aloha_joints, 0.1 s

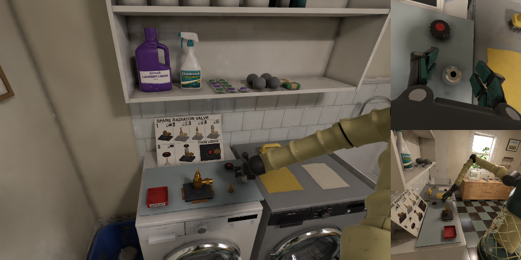R joints 154 68 -13 114 33 38 104, 641 -673 73, 56 -33 -76, -51 -86 0, 76. Torso joints 735. Camera 128 -52 760, 75 -46 -49, -52 -85 0
[2.686, 1.188, -0.226, 1.992, 0.573, 0.658, 1.807, 0.68, 0.735]

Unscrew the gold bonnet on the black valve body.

[2.722, 1.103, -0.239, 2.019, 0.694, 0.658, 1.806, 0.65, 0.735]
